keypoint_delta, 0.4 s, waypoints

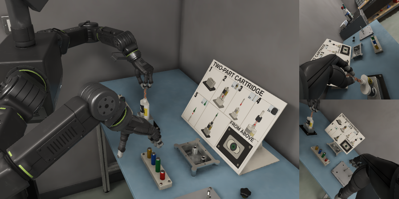R -32 489 601, 0 100 0, 85 0 53, 81, tips 13 -10 103, 18 89 104, 3 90 105, -11 90 102, -24 88 86. L -24 573 1103, 6 100 -2, -79 7 61, 4, tips 11 -30 104, 19 -42 104, 7 -51 106, -9 -36 47, -18 -35 43. Camera 772, 0 50 87, 100 0 0

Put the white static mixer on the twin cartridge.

R500500500t500500500 L500500500479502517522499483t501514500i500480501m499488499r500503504l500500503
